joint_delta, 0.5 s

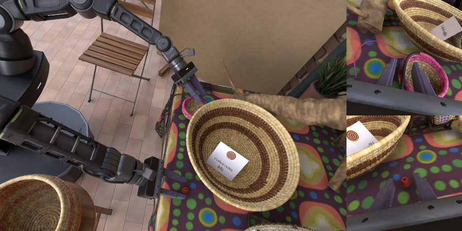R joints -1 49 -15 80 -17 -11 5, 820 -279 28, 87 0 -50, 0 -100 0, 43. L joints 15 67 33 50 -11 21 -43, 867 98 61, 73 -46 -50, -50 -86 7, 33. Torso joints 373. Camera 711 -438 659, 7 57 -82, 98 11 15

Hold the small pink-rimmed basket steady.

R517522518466487511502500 L486532501451498513492500
